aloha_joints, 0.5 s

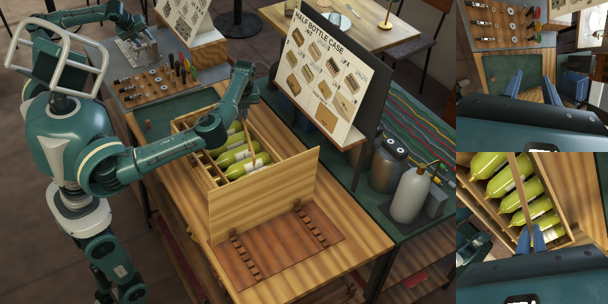R joints 105 22 -103 61 -73 90 -27, 583 -156 298, -1 2 -100, 90 -43 -2, 7. L joints 126 70 -105 112 82 -84 -72, 488 355 391, 52 11 -84, 80 -41 44, 40. Torso joints 509. Base. Camera -240 -1199 1483, 41 56 -72, 81 -59 0
[2.199, 1.225, -1.831, 1.961, 1.435, -1.461, -1.251, 0.37, 1.833, 0.388, -1.790, 1.069, -1.281, 1.579, -0.469, 0.07, 0.509, 0.000, 0.000, 0.000]

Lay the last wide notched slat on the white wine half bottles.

[2.199, 1.225, -1.831, 1.961, 1.436, -1.461, -1.252, 0.37, 1.704, 0.320, -1.770, 0.973, -1.326, 1.467, -0.817, 0.00, 0.509, 0.000, 0.000, 0.000]
